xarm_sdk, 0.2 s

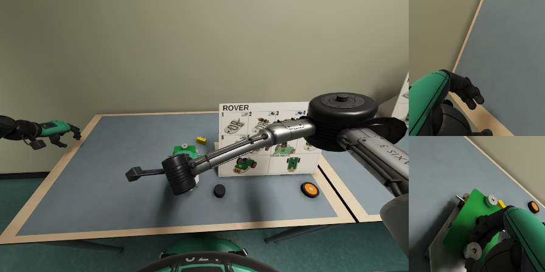R 351 65 898, -1 1 -100, 100 4 0, 18, tips 14 32 124, 23 66 125, 6 65 125, -10 42 57, -22 41 52. L 540 593 871, 13 26 -96, -90 44 0, 37, tips 15 -21 124, 23 -72 125, 7 -72 125, -10 -40 66, -22 -39 59. Base. Head -2 42. Camera 117 -3 1342, 68 -2 -73, -3 -100 0
right.set_servo_cartesian([351.0, 65.0, 898.4, -179.7, -0.7, 92.5])
right.set_gripper_position(162)
right.move_thumb(14.4, 31.8, 123.6)
right.move_index(23.5, 65.6, 124.6)
right.move_middle(5.8, 64.6, 124.5)
right.move_ring(-10.2, 41.5, 57.0)
right.move_little(-21.6, 41.0, 51.9)
left.set_servo_cartesian([540.3, 592.9, 871.0, -179.8, 17.2, -116.0])
left.set_gripper_position(325)
left.move_thumb(15.1, -20.8, 124.3)
left.move_index(23.4, -72.5, 125.2)
left.move_middle(6.7, -72.4, 125.2)
left.move_ring(-10.1, -40.2, 66.0)
left.move_little(-21.8, -39.4, 59.5)
base.move(0.0, 0.0, 0.0)
head.move(-1.7, 42.5)

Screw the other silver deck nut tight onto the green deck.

right.set_servo_cartesian([352.7, 65.5, 898.4, -179.5, 0.1, 63.6])
right.set_gripper_position(29)
right.move_thumb(16.2, 45.4, 119.4)
right.move_index(22.6, 60.6, 123.5)
right.move_middle(5.6, 58.5, 122.5)
right.move_ring(-10.1, 42.5, 56.1)
right.move_little(-21.4, 41.5, 51.3)
left.set_servo_cartesian([540.5, 592.8, 870.0, -179.8, 17.2, -116.0])
left.set_gripper_position(326)
left.move_thumb(14.9, -20.1, 123.5)
left.move_index(23.4, -72.6, 125.6)
left.move_middle(6.4, -72.7, 124.9)
left.move_ring(-10.2, -40.1, 65.9)
left.move_little(-21.5, -39.4, 59.5)
base.move(0.0, 0.1, 0.0)
